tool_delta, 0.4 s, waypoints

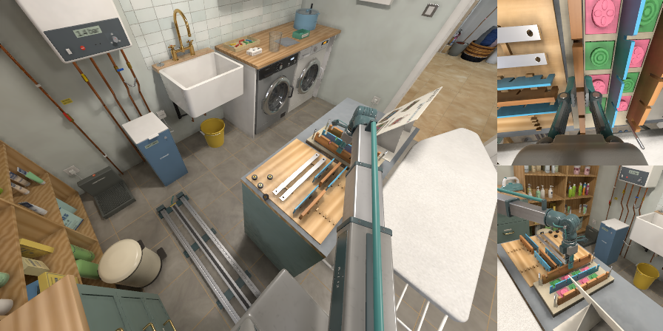R 482 692 648, 0 100 9, 75 -6 66, 11. Base. Camera 1613, 0 79 61, 100 0 0

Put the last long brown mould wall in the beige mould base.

R496504509505497501489 B500500500
